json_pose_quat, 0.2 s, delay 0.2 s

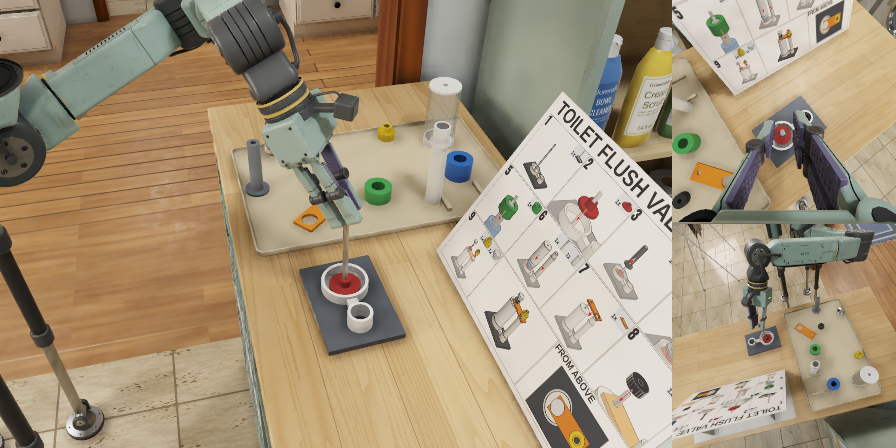R 692 -316 1028, 41 -31 -86, -57 -82 2, 23. Base. Camera 513 -931 1565, 19 72 -66, 97 -25 1
{"arm": {"position": [0.692, -0.316, 1.028], "rotation": [0.089, 0.921, -0.286, 0.248], "gripper": 0.023}, "base": [0.000, 0.000, 0.000]}

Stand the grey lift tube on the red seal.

{"arm": {"position": [0.659, -0.261, 1.055], "rotation": [0.091, 0.920, -0.290, 0.249], "gripper": 0.044}}
